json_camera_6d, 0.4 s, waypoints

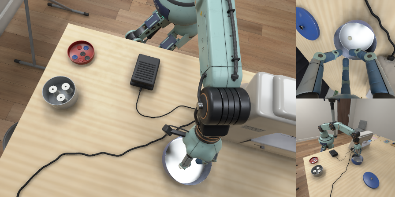R 129 175 552, -4 64 77, 73 -51 46, 20, tips 0 -18 146, 15 9 147, -15 9 147. Camera 691, 10 -34 -93
{"arm": {"position": [0.129, 0.175, 0.552], "rotation": [-0.687, -0.578, 0.441, 0.726, -0.508, 0.464], "gripper": 0.020, "thumb": [0.000, -0.018, 0.146], "index": [0.015, 0.009, 0.147], "middle": [-0.015, 0.009, 0.147]}}

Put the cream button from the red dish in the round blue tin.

{"done": true}
